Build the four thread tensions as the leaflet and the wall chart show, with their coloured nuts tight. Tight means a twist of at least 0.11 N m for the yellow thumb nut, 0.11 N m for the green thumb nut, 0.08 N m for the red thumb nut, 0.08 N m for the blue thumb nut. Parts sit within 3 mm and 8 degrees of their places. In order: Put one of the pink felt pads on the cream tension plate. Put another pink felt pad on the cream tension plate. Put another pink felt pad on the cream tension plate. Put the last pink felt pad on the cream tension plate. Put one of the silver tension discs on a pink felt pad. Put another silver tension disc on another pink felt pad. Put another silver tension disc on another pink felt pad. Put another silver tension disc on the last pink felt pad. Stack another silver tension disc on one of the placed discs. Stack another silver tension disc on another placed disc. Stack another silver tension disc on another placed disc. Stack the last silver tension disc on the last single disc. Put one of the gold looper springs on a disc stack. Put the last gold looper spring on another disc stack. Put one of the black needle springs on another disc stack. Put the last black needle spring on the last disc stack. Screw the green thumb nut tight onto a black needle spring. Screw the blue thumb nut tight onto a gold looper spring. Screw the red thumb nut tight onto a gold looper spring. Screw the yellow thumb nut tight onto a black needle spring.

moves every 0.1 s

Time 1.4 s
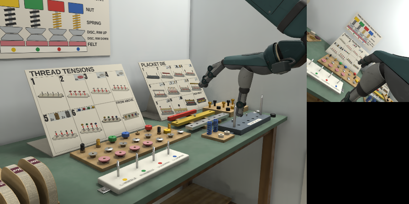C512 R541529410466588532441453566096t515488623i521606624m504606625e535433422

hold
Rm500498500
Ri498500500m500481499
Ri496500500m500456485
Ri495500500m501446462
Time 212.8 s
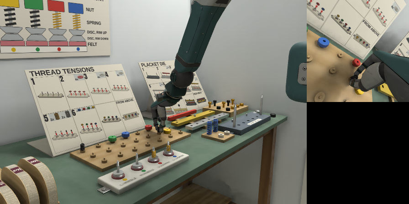C512 R506575499500600502448498585003t515534625i516560626m506544574e551451432

Rt500503500
Rt500504498i501495498m500500499
Rt500505498i500494498m500500497
Rt501507498i501493498
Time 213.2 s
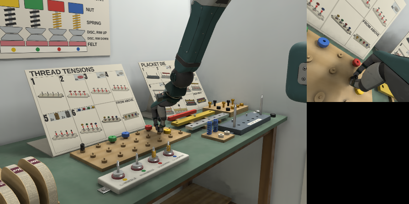C512 R506575499500600502448498585002t515534624i516558625m506544572e551451432

Rm500500497
Rm500500497
Rm500500497
hold
Rm500500497
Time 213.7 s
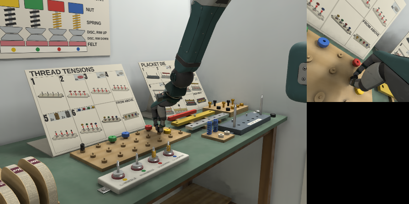C512 R506575499500600502448498585001t515534624i516558626m506544569e551451432

R500497500
R500493500
R498488497500499500500
R497483491
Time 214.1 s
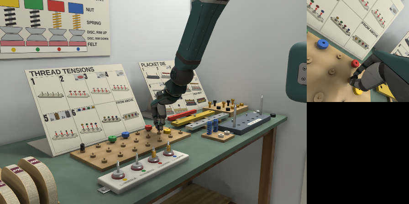C512 R506573499500600502447498585001t515534624i516558626m507544566e551449431

R495482479500497500500
R493484463500495500500
R492487452499494500500
R491489447499493500500
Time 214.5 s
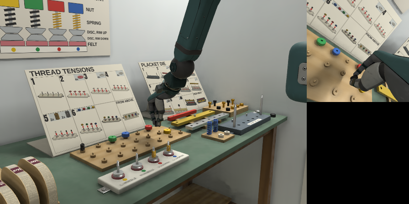C512 R503566485500600503442498581001t515534624i516558626m507544566e549438425

R490492446499492500500
R489495445499492500500
R488497445499491500500
R488497444499491500500
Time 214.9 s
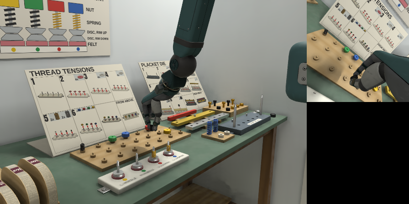C512 R499563461499600502433498574001t515535624i516558626m507544566e544429417

R487498443499490500500
R486499444499490500500
R485501447499490500500
R486503449499490500500
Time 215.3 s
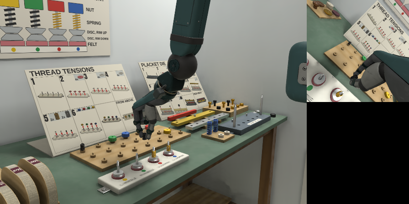C512 R494563438499600502422498563001t515535624i516558626m507544566e538426407

R488504456500491501500
R491505466500493501500
R494505477499496500500
R497502489499498500500
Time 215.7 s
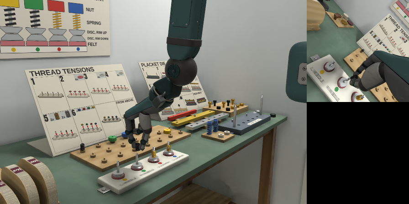C512 R490564424498600501416498555001t515535624i516558626m507544566e533426401

Rt502506498i500494498
hold
R499500500
hold
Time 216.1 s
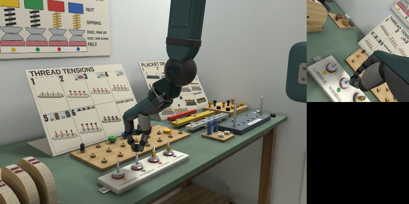C512 R490564423498600501416498554002t516534624i516558626m507544566e532426400

hold
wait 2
R501500501
R501500502
hold
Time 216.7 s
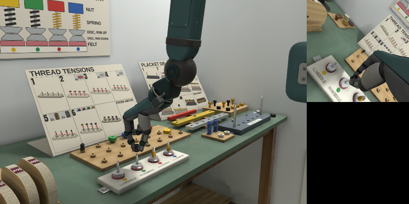C512 R490565423498600501416498554002t516534624i516558626m507544566e532426400

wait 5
R500501500
hold
R500501500
R500501500e501502499
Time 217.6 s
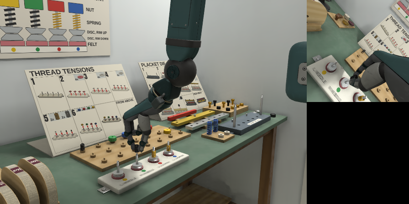C512 R490565423498600501416498554002t516534624i516558626m507544566e532427400

R500502500
R500503500
R500503500e500503500
R500504500e501504500
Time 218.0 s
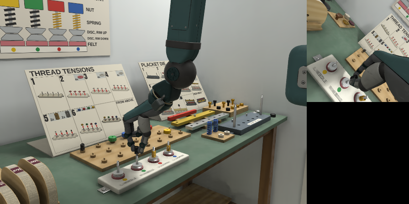C512 R490566423498600501416498554002t516534624i516558626m507544566e532428400

R500504500e501504500
R500504500e500504500
R501505501e500505500
R501505501e500505500
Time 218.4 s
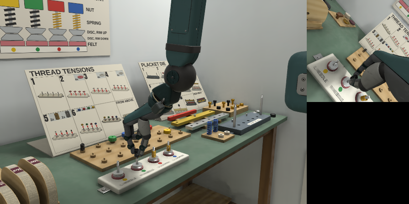C512 R490568423498600501416498554002t516534624i516558626m507544566e532430400

R500505500t500506499e500505500
R500505500e500505500
R500505500e500505500
R500504500e500505500
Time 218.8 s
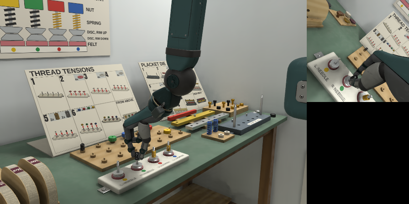C512 R490570423498600501416498554002t516534625i516558626m507544566e532432400

R500504500e500504500
R500504500e500504500
R500504500e500504500
R500503500e500504500
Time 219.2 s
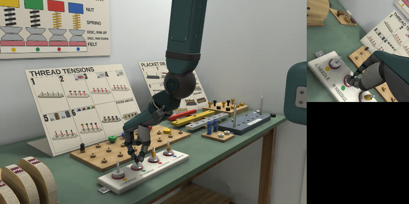C512 R489572423498600501416498554002t516534625i516558626m507544566e532434400

R500503500e500503500
Re500503500
R501502500
hold
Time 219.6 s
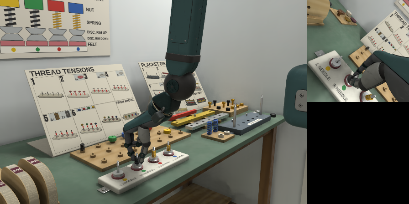C512 R489573423498600501416498554002t516534625i516558626m507544566e532435400

hold
hold
Rt500504499i501496499
Rt500501500i500499500
Rt500498500i500502500
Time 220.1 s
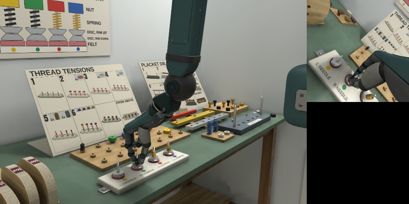C512 R490573423498600501416498554003t516533625i516559626m507544566e532435400

Rt500496500i499504500
Rt500492499i499508499m500500501
Ri499508500m500500502
Rt500496500
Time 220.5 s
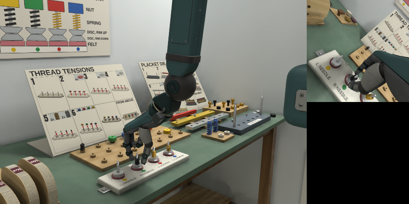C512 R490573423498600501416498554014t515526624i515566625m507544568e532435400

Ri500502500m500500502
Rm500500502
Rm500500502
R500497501m500500502
R499488501m500500502
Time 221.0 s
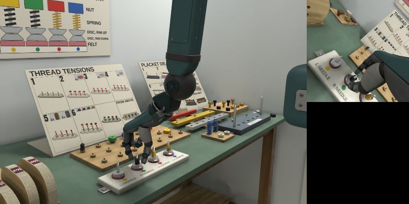C512 R490572424498600501416498554015t515526625i515567625m507544571e532435400

R495480504m500500502
R485478511500500500500m500500502
R473482518m499500502
R464490524m499500502
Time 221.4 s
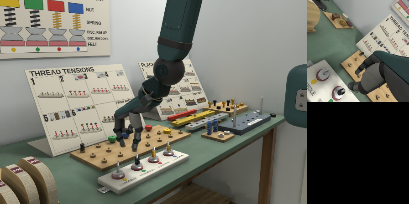C512 R481564429498600501416498554015t515526625i515568625m506543573e535430399

R459496527
R457498528500501500500m500500501
R457500528
R458503527
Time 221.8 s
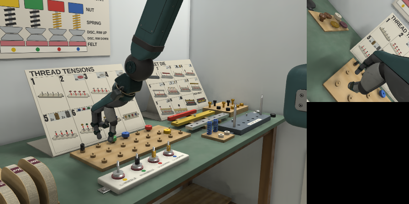C512 R463564441499600501416499555015t515526625i515568625m506543574e531437401

R460506526
R461507525
R466509524
R476512519
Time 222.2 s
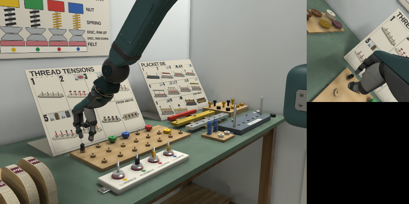C512 R449567451499600501416499555015t515526625i515568625m506543574e526450405

R487513512
R495507505
hold
hold
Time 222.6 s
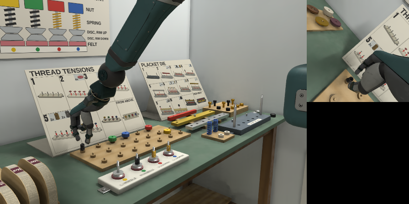C512 R445570454499600501416498555015t515526625i515568625m506543574e525456406

hold
R500506500
R499511500
R499511500
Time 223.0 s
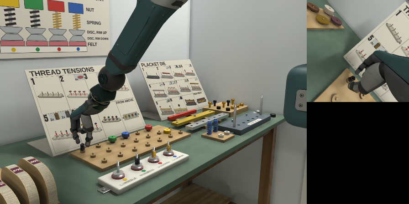C512 R445572454499600501416498555015t515526625i515568625m506543574e524458407

R499508499
R500507499
R501506500
hold
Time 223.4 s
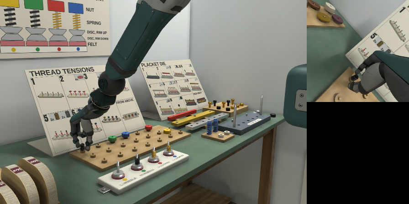C512 R445576454499600501416498555015t515526625i515568625m506543574e524461407

hold
hold
Rt500506500i500495500
hold
Rt499506500i500495500
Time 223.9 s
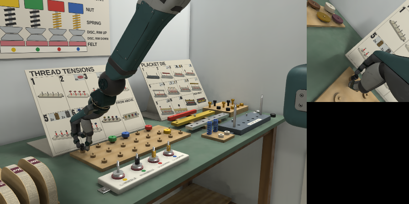C512 R445576454498600501416498555009t515530625i515564626m506543574e524461407

Rt500505500i501495500
Rt500505500i501495500
Rt500505500i500495500
Rt500502499i500499499
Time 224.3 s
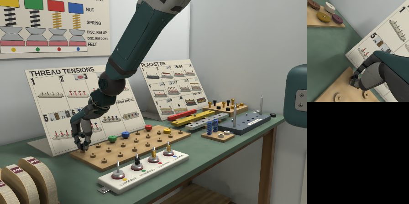C512 R445576454498600501416498555002t515534625i516560626m506543574e524461407

Rt500505498i500495498m500500499
Rt501506498i501494498m500500497
hold
Rt500505499m500500497
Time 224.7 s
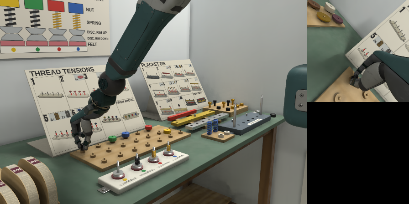C512 R445576454498600501416498555001t515535624i516559625m506544572e524461407

Rm500500497
Rm500500497
R500498500
R500494500t500506498m500500497
